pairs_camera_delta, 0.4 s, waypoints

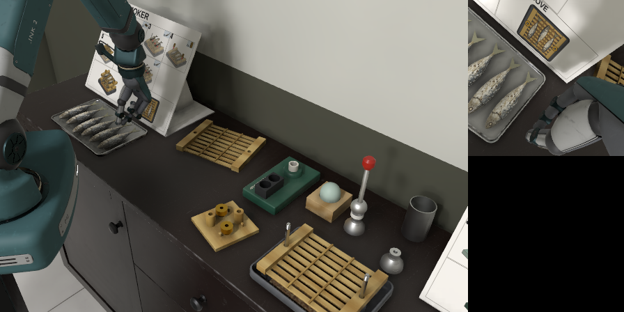R -284 -88 1210, -45 88 15, 58 16 80, 0, tips 22 36 125, 21 49 122, 5 40 64. Base. Camera 1597, 1 -80 -60

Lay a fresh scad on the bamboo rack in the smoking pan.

position x=-8 y=+10 z=+18 rotation rx=+0.0 ry=-0.4 rz=-0.3 grip=+1 thumb thumb_x=+9 thumb_y=+0 thumb_z=+0 index index_x=+0 index_y=-2 index_z=-1 middle middle_x=+0 middle_y=+0 middle_z=+0 | base forward=+0 left=+0 turn_left=+0.0
